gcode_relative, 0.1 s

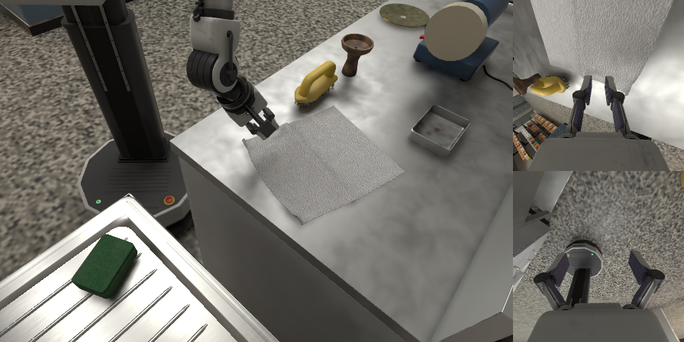R 679 -247 99, 0 0 -100, 0 -100 0, 96. L 463 525 64, -25 47 -84, 38 -75 -54, 22. Camera 992 463 566, -63 5 -78, 4 100 3

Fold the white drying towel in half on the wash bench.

T1 G91 G1 X0.0 Y0.1 Z0.0
T2 G91 G1 X-3.1 Y23.0 Z-1.5 A-2.5 B-1.5 C0.1 S22.3
